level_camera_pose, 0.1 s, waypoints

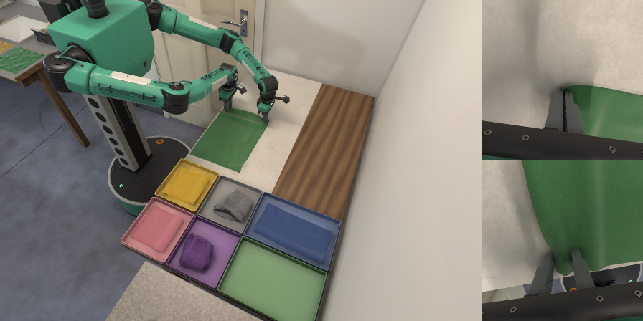R -67 1000 1130, -2 100 -5, -41 -6 -91, 26. L 122 999 1043, 0 100 0, -43 0 -90, 2. Base. Camera 1013, 0 79 61, 100 0 0
R483750533498600495459494409026 L531750511500600500457500410002 B500500500

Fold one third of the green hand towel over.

R483750531497600495458494409013 L531750511500600499457500410000
